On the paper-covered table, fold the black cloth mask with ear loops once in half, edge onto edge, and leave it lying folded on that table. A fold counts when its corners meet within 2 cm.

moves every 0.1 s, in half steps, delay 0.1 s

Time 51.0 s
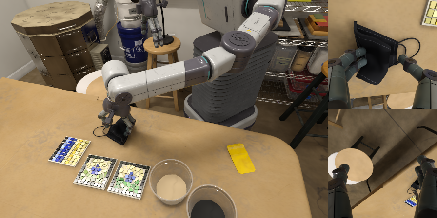C544 R484586448500600500548500412126t500425646i512574647m488574647e467542542 L452636366483598499404483521062t500540645i512461647m488462646e553575392

L502506502488498482500i500498500
Li500501500m500496501
Lm500497501
hold
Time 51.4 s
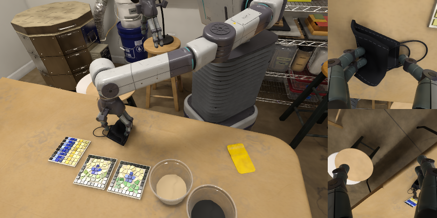C544 R484586448500600500548500412126t500425646i512574647m488574647e467542542 L451637366496600492402498519063t500540645i512460647m488461646e543572401

hold
L502502502498498500500t500502500i500499500m500495501
L500504502t500507500i500493500m500488501
L500504504498500500500t500513500i500487500m500480500
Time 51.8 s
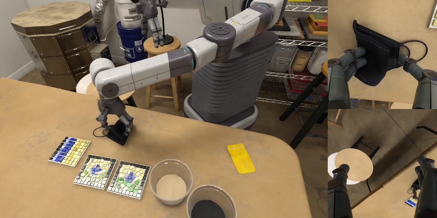C544 R484586448500600500548500412126t500425646i512574647m488574647e467542542 L451637366497600491402498519064t500541645i512460647m488460647e542572402

L500504504498500500500t500517501i500483500m500473499
L500504504t500517500i500483500m500470497
L500504504498500502500m500475496
L500500502m500484496
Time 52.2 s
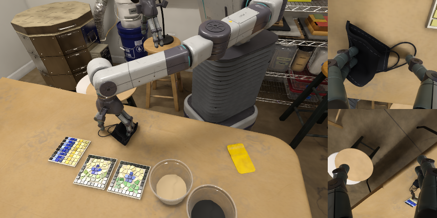C544 R484586448500600500548500412126t500425646i512574647m488574647e467542542 L450638366498600490402500519105t500559646i512442647m488433646e540571405

L502498504m500493498
L501496506498500502500t500502500i500499500m500500499
L499498506m500511503
L499496506m500514503
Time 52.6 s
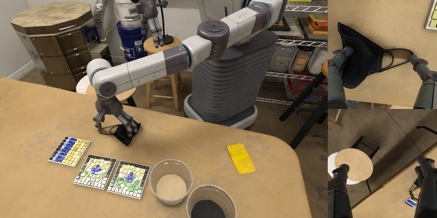C544 R484586448500600500548500412126t500425646i512574647m488574647e467542542 L449638366497599489402499518115t500562645i512438647m488423643e539571405

L499496506m500513503
L501498506t500502500i500501500m500511502
L501496506500500504500m500509502
L504494504501500510500m500508502
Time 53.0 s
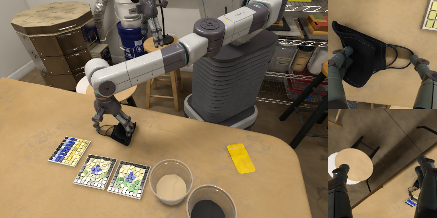C544 R484586448500600500548500412126t500425646i512574647m488574647e467542542 L448638366497599489402499519110t500564646i512438647m488435645e537571408

L506490503504500519500t500499500m500508502
L508486501505500527500
L510486501507500529500
L508490503506500521500m500507502
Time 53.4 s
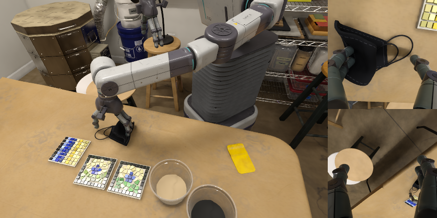C544 R484586448500600500548500412126t500425646i512574647m488574647e467542542 L448636366484598491403486518108t500563646i512438647m488438646e550573394

hold
hold
Lm500503501
hold
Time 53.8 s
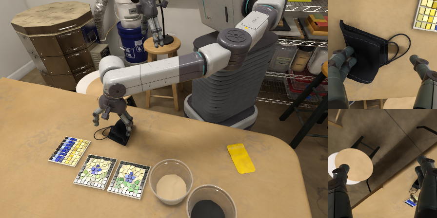C544 R484586448500600500548500412126t500425646i512574647m488574647e467542542 L448635366479597493404481518107t500563646i512438647m488440647e553574392

hold
L502498502m500502501
L502496504
L502492504m500501500
L502488502
L502484502m500499500
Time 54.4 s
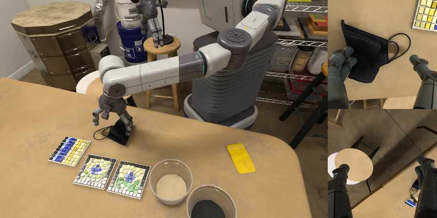C544 R484586448500600500548500412126t500425646i512574647m488574647e467542542 L448634366478597493404480518106t500563646i512438647m488441647e553573392

L504480502m500497499
L504476504
L504468502
L502460504
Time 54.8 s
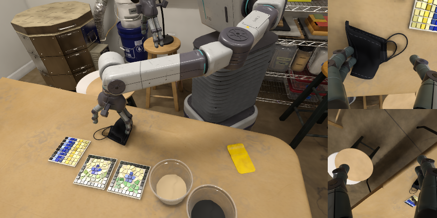C544 R484586448500600500548500412126t500425646i512574647m488574647e467542542 L448631366478597493404480518107t500563646i512438647m488439647e554572391

L502456502m500499500
L502468504
L504484502
hold
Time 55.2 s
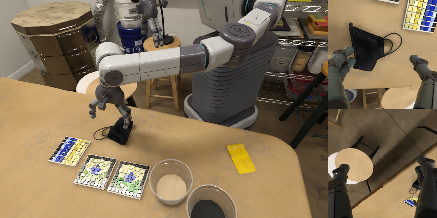C544 R484586448500600500548500412126t500425646i512574647m488574647e467542542 L448624366478597493404480518108t500563646i512438647m488438647e554569391

hold
L502496502496518500500t500497500i500503500m500503500
L502494502492540499500t500495500i500505500m500505500
L502492500490560499500m500505500
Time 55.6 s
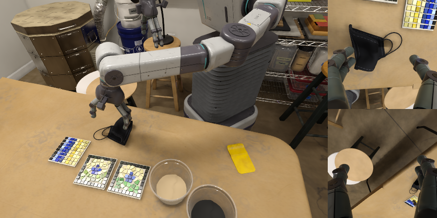C544 R484586448500600500548500412126t500425646i512574647m488574647e467542542 L448624366478597493407481531103t500561646i512440647m488440647e554569391

L502492498488572497500t500497500i500504500m500504500
L500494498486578496500t500499500i500501500m500501500
L500494500486578496500t500495501i500506501m500506501
L502494498486578496500t500501500i500501500m500501500
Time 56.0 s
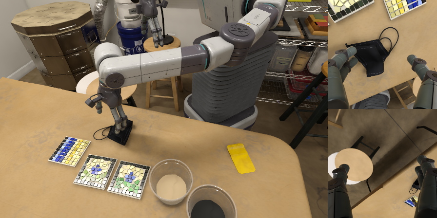C544 R484586448500600500548500412126t500425646i512574647m488574647e467542542 L448623365477597497431486571098t500558646i512443647m488443647e553569391

L502496496486578498500t500497500i500504500m500504500
L500498498486578498500t500501499i500498499m500498499
L500500498486576496500i500498500m500498500
L500498500488564497500m500498500
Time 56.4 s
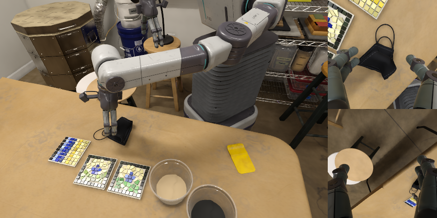C544 R484586448500600500548500412126t500425646i512574647m488574647e467542542 L448623364478598500480495598093t500556646i512446647m488446647e551569393

L504498502492546497500i500499500
L504498502496526500500
hold
hold
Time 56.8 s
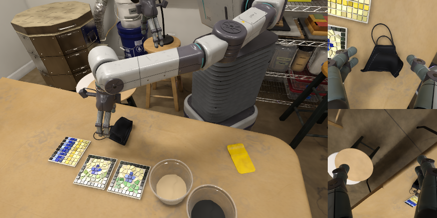C544 R484586448500600500548500412126t500425646i512574647m488574647e467542542 L447624363480598502509500600096t500557645i512444647m488444647e549568395

L504496504
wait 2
L503496506498502500500t500494500i500506500m500506500
L501496508498506502500t500488500i500511500m500511500
L499496510498510504500t500488500i500512500m500512500
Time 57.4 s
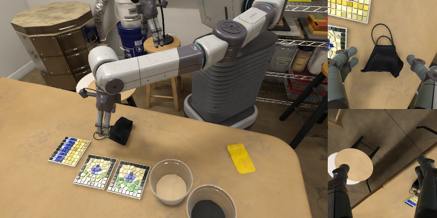C544 R484586448500600500548500412126t500425646i512574647m488574647e467542542 L447624364480598501510501600091t500554645i512447647m488446647e549568395

L497496510498512504500i500512500m500512500
L497498510498512504500t500496500i500512500m500512500
L497498512498512504500t500497500i500512500m500512500
L499498510498512504500t500495500i500512500m500512500
